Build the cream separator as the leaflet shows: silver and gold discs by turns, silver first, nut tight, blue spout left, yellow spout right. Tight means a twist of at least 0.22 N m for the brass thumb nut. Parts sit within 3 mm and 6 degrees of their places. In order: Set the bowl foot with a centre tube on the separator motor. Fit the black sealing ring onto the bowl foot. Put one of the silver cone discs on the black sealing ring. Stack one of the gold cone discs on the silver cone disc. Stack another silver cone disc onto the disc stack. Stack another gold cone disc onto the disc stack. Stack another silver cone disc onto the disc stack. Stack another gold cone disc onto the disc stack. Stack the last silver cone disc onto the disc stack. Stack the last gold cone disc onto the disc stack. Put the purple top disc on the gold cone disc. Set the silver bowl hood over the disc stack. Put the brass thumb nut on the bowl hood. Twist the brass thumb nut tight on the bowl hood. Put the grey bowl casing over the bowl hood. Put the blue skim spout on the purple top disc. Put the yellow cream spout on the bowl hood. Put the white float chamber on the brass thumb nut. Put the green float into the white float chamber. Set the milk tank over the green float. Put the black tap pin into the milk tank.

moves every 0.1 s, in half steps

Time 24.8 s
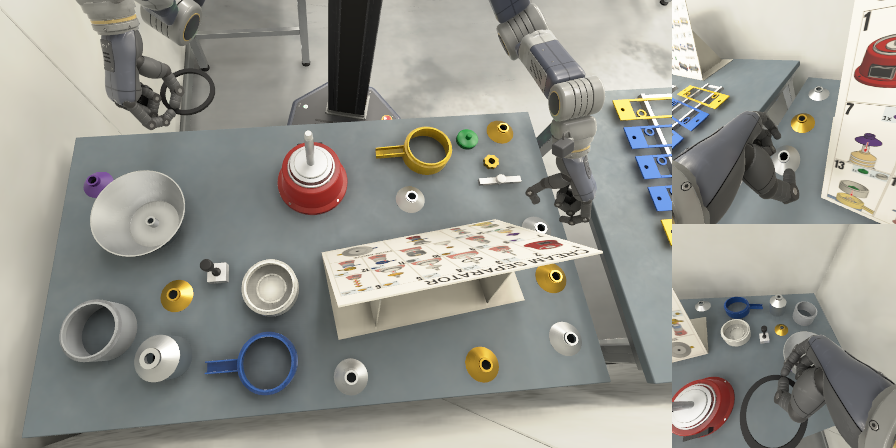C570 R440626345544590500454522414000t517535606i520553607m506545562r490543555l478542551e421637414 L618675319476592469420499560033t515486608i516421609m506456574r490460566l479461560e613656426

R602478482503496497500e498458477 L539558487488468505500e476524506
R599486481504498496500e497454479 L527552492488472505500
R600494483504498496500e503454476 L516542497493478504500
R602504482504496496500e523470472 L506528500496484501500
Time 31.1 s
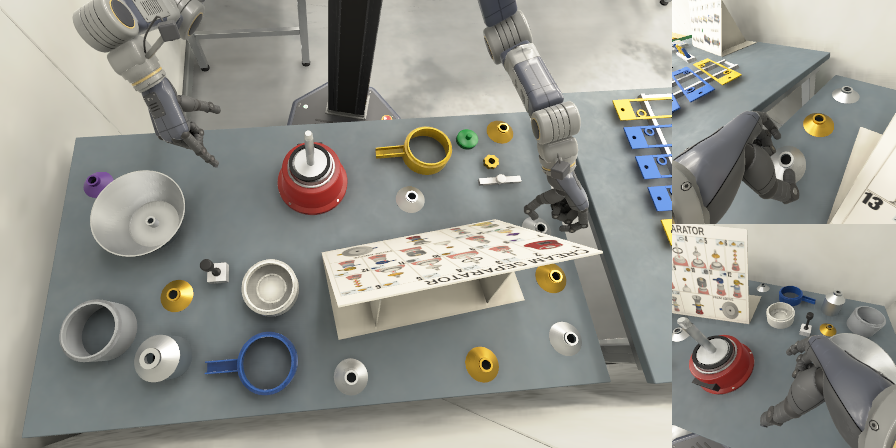C570 R444654352550585515504516401069t516490623i515605624m506543574r490540566l479539559e415652433 L624686317481589458409500542033t515486608i516421609m506456574r490460566l479461560e607661427

hold
hold
hold
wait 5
R503492492499492499500
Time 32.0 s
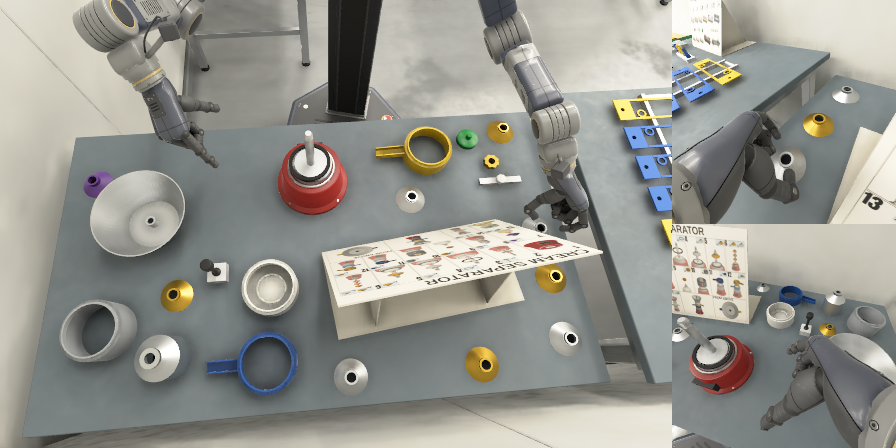C570 R444654352550585516505516401072t515488623i515605624m506543574r490540566l479539559e415652433 L624686317481589458409500542033t515486608i516421609m506456574r490460566l479461560e607661427

R511486479500482497500
R525486467501474499500
R535490458499468499500
R542494457499464499500
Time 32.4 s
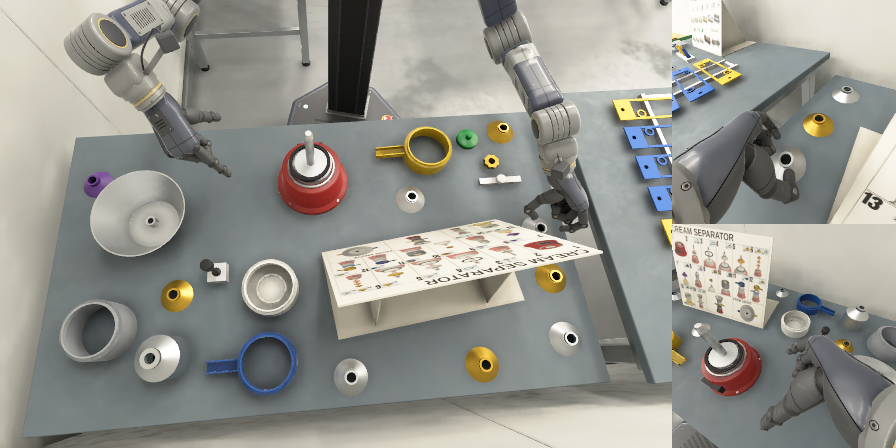C570 R450651344547584526526516405072t515488623i515606624m506543574r490540566l479539559e416645424 L624686317481589458409500542033t515486608i516421609m506456574r490460566l479461560e607661427

R547498463500464497500
R551500470500466497500
R555502478499466499500
R557504489499466499500
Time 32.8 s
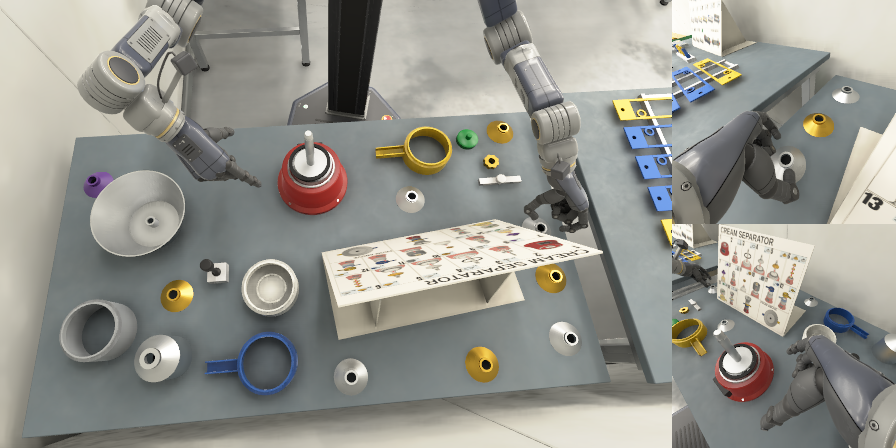C570 R461652339539584539551515415072t515488623i515606624m506543574r490540566l479539559e422636412 L624686317481589458409500542033t515486608i516421609m506456574r490460566l479461560e607661427

R560506498501466499500
R558508507501466499500
R556508517501466499500
R552510526500466497500
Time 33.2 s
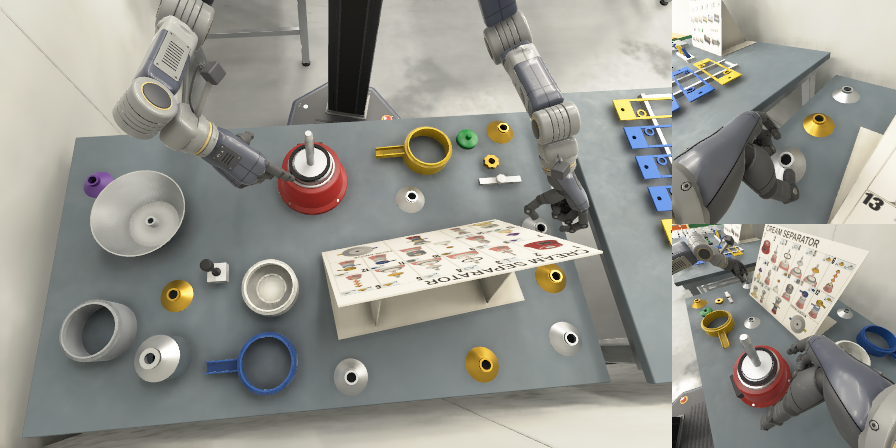C570 R474654341528583549572516432072t515488623i515606624m506543574r490540566l479539559e430632405 L624687317481589458409500542033t515486608i516421609m506456574r490460566l479461560e607661427

R549510531500464497500
R545514535501466499500e522496488
R539514538501468499500
R527516530501474499500
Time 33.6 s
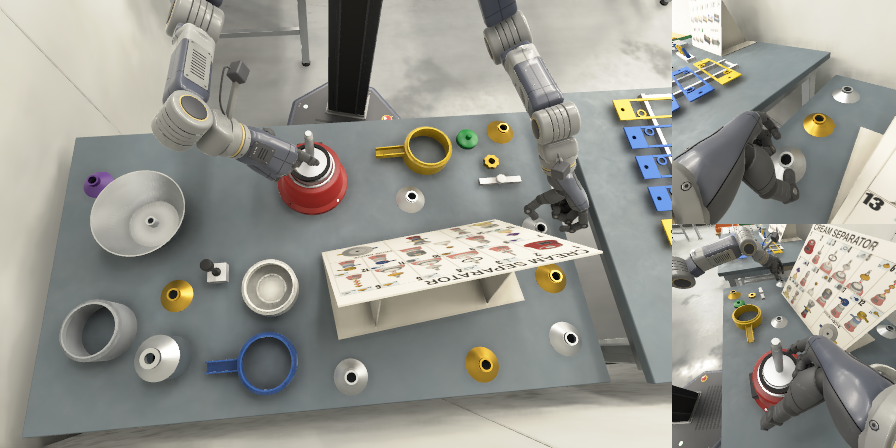C570 R483657348516582555587515453072t515488623i515606624m506543574r490540566l479539559e435632403 L624687317481589458409500542033t515486608i516421609m506456574r490460566l479461560e607661427

R514518519501482499500
R504524513
R498530507500498500500
R496528504
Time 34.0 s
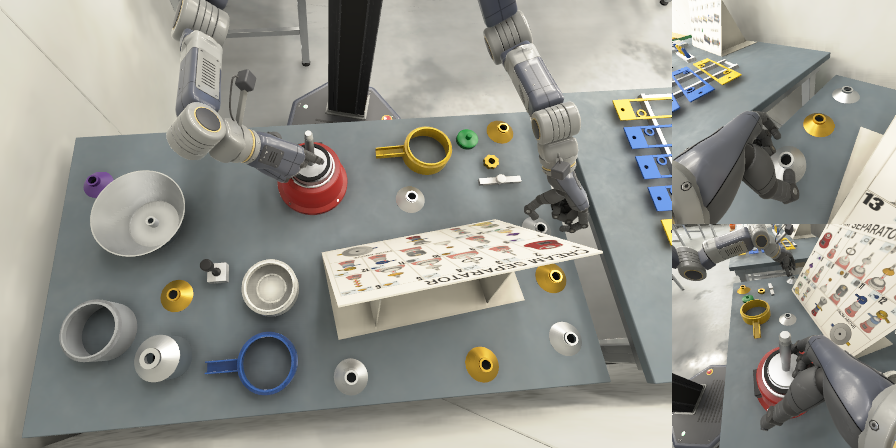C570 R484663350512582556589516458072t515488623i515606624m506543574r490540566l479539559e437634403 L624687317481589458409500542033t515486608i516421609m506456574r490460566l479461560e607661427

R497522503
R497516503
R500510503
hold
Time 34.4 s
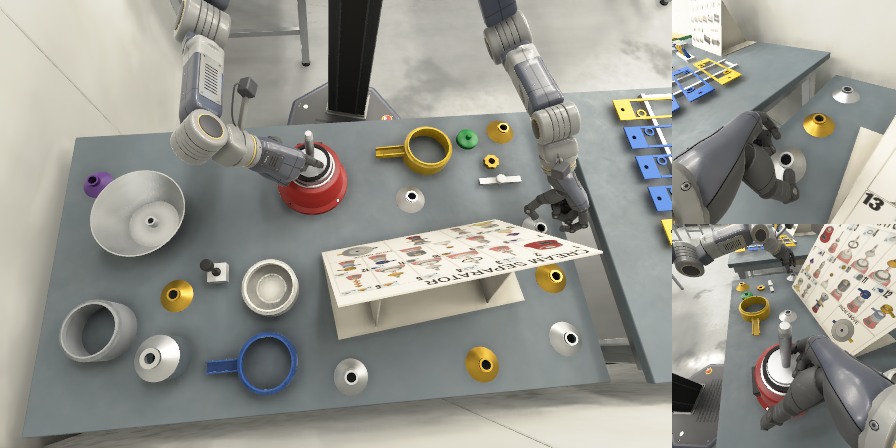C570 R484666350512582557589516458072t515488623i515606624m506543574r490540566l479539559e437636404 L624687317481589458409500542033t515486608i516421609m506456574r490460566l479461560e607661427

R501500501
R503500500
R506498500
R507498499
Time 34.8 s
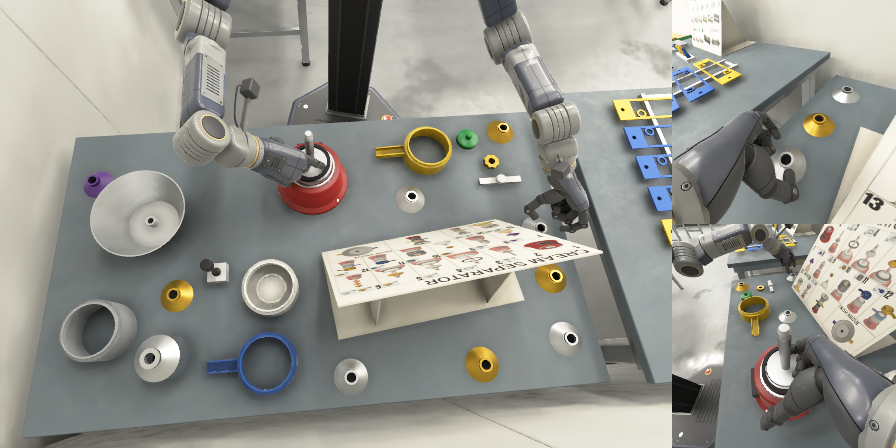C570 R485666350512582556589516458072t515488623i515606624m506543574r490540566l479539559e438636403 L624687317481589458409500542033t515486608i516421609m506456574r490460566l479461560e607661427

R507498499
R506498497
R506498497
R506498500
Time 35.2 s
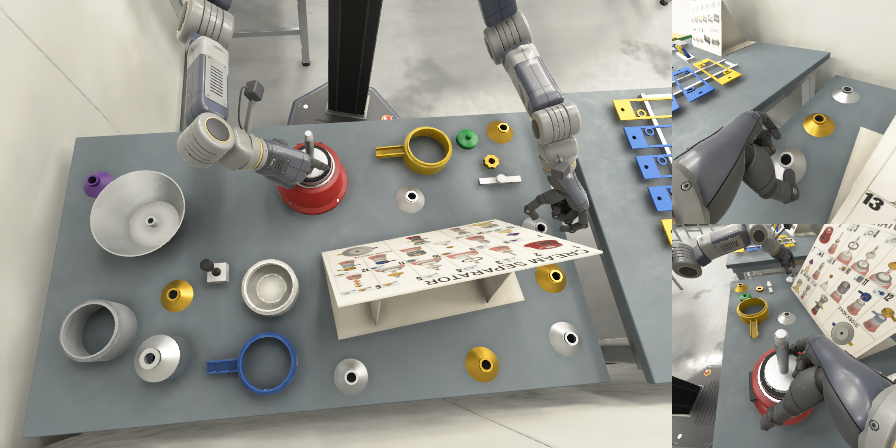C570 R486666349512582556589516458072t515488623i515606624m506543574r490540566l479539559e440635402 L624687317481589458409500542033t515486608i516421609m506456574r490460566l479461560e607661427

R504498502
R501494501
R501488501
R500470503
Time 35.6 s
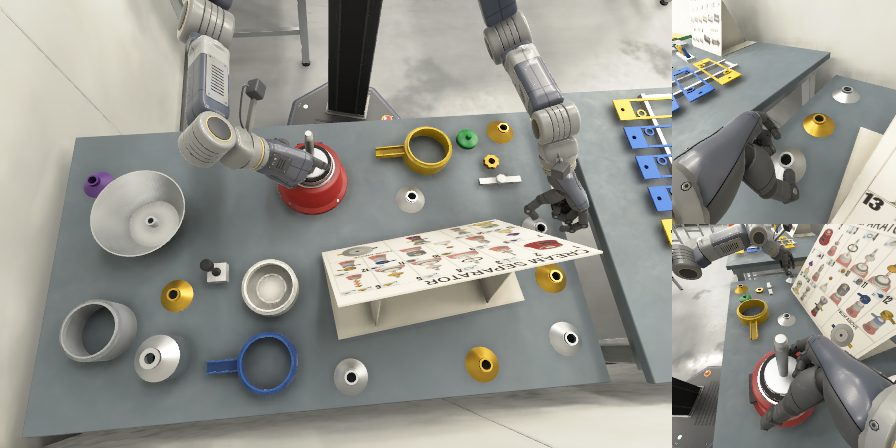C570 R487664348512582556589516458072t515488623i515606624m506543574r490540566l479539559e440634402 L624687317481589458409500542033t515486608i516421609m506456574r490460566l479461560e607661427

R498454504
R497466503
R500488503
R500498503
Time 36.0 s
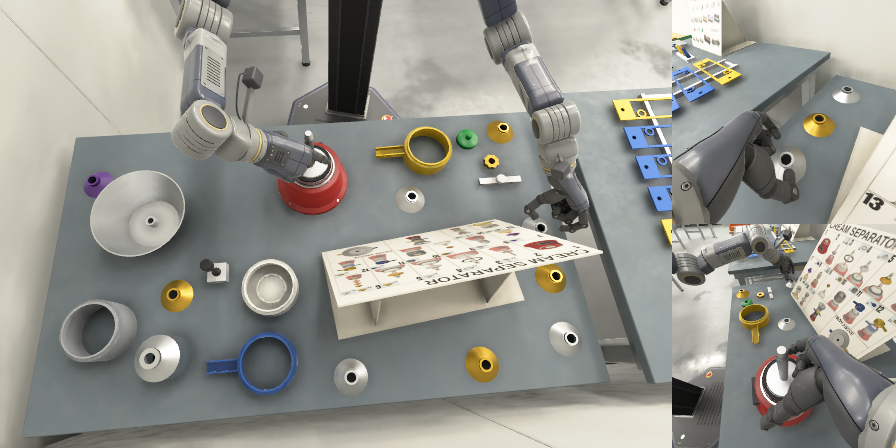C570 R487659349512582556589516458072t515488623i515606624m506543574r490540566l479539559e440632401 L624687317481589458409500542033t515486608i516421609m506456574r490460566l479461560e607661427

hold
hold
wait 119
L500514503499500501500t500497499i500502499
L501528501t501495499i501505499
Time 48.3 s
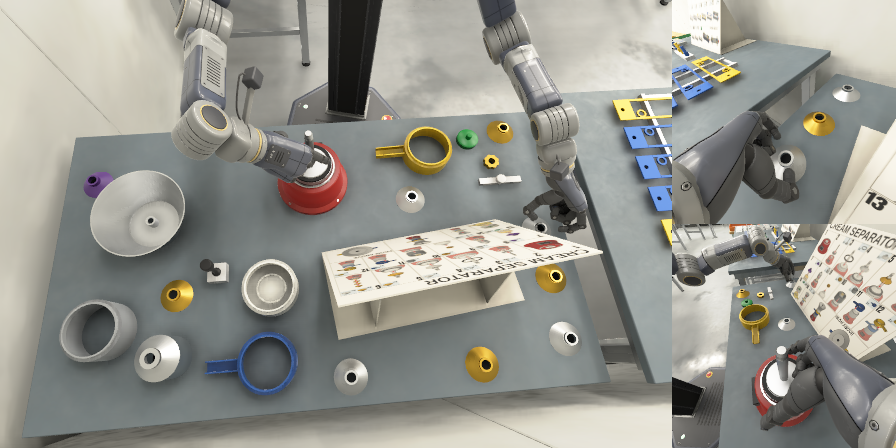C570 R487659348512582556589516458072t515488623i515606624m506543574r490540566l479539559e440632401 L624689317480588458409500542031t515484608i516422608m506456574r490460566l479461560e607662428

L500530500499500501500t501495499
L499522501t501497499i501505500
L499512501t501496499i501505500
Li500505500
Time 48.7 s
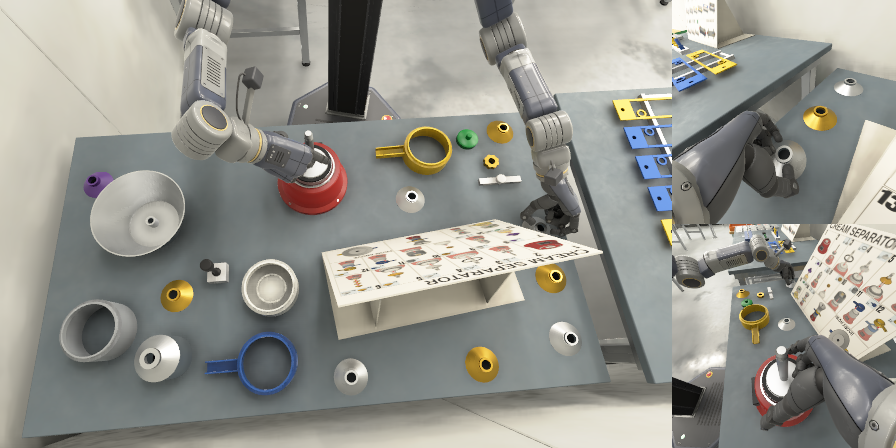C570 R487659348512582556589516458072t515488623i515606624m506543574r490540566l479539559e440632401 L624693317480588457410500543022t517479606i517429608m506456574r490460566l479461560e605663428

Lt500497500i500505500
Li500505500
Lt500497500i501505500
Lt501497500i501505500
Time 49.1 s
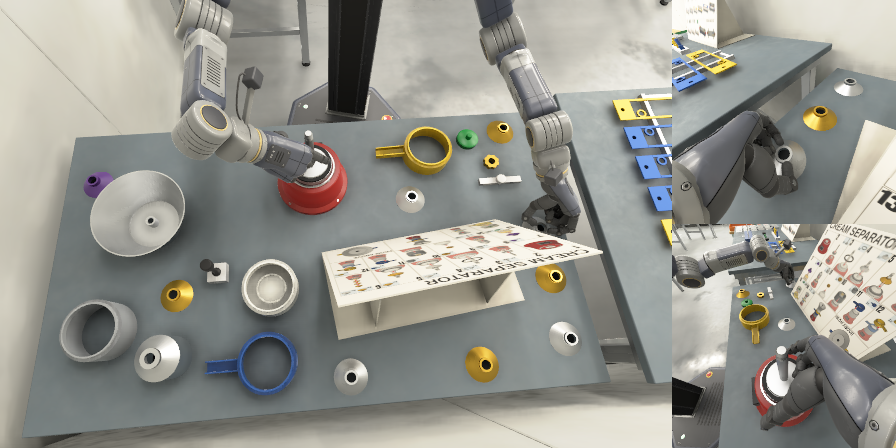C570 R487659348512582556589516458072t515488623i515606624m506543574r490540566l479539559e440632401 L624693317480588457409500543015t517476606i518435608m506456574r490460566l479461560e605663428

Lt501496500i501505500
Lt500496500i500505500
Lt500498500i500503500
L498498504t500499499i500503498m500500499
Lt500496498i501505497m500500497r500500497l500500497
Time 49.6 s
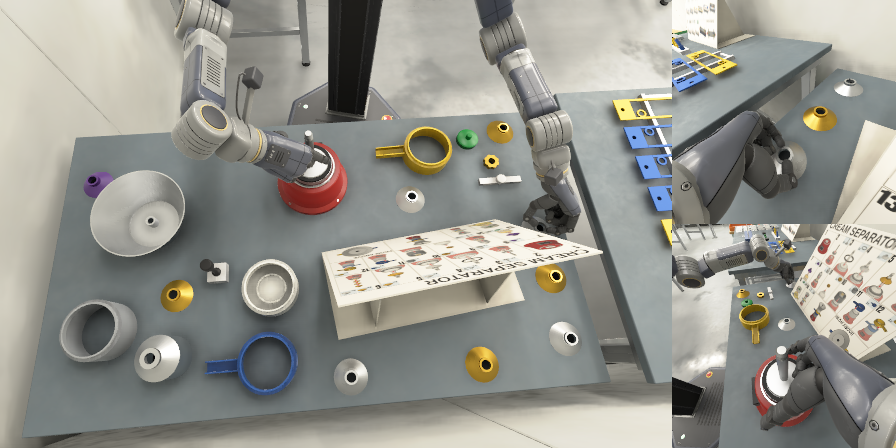C570 R487659348512582556589516458072t515488623i515606624m506543574r490540566l479539559e440632401 L624693317480588457409500543012t517474607i518438609m506456574r490460566l479461560e605663428

Ll501500497
Lm500500497r500500497
Lm500500497r500500497l501499497
Lm500500497
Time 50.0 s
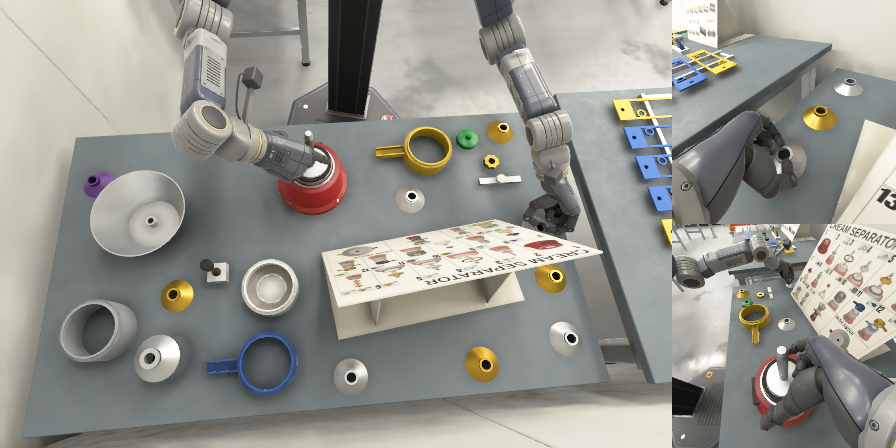C570 R487659348512582556589516458072t515488623i515606624m506543574r490540566l479539559e440632401 L624693317480588457409500543011t517473607i518437608m506456570r490460561l479460555e605663429

Lm500500497r500500497l500500498
Lm500500497r500500497l500500498
hold
Lm500500497r500499498l500499498
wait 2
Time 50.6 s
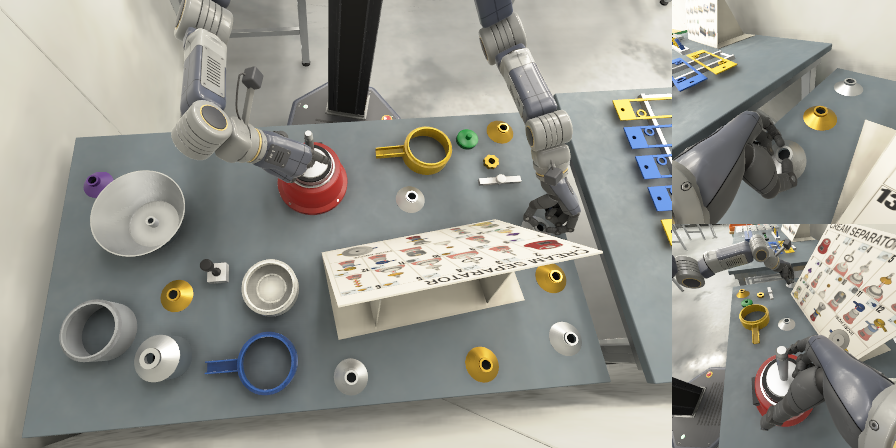C570 R487659348512582556589516458072t515488623i515606624m506543574r490540566l479539559e440632401 L624693317480588457409500543011t517472607i518437608m506456565r490459558l479459552e605663429

Lm500499498r499499499l500499499
hold
hold
Lr500499499
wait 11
R481486488499504499500 L496468504500504500500
R462474470500510497500 L490436509500508500500
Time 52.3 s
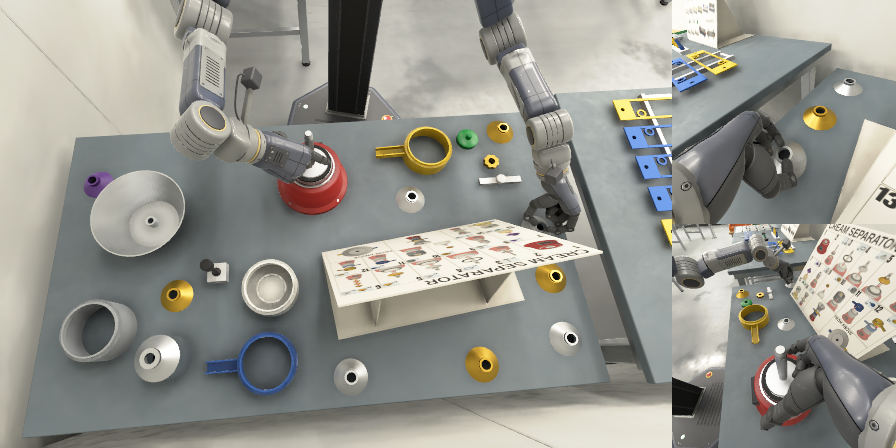C570 R486658347513582556589515457072t515488623i515606624m506543574r490540566l479539559e440631401 L624691317479588458410499544012t517472607i518437608m506455563r490458556l478458551e606663428

R440472460499514496500 L472420522500512500500e517488504
R422478460499514496500 L450420534500514500500e515492511
R408482472499516496500 L435424542500516500500
R406486490499516496500 L428430546500518500500
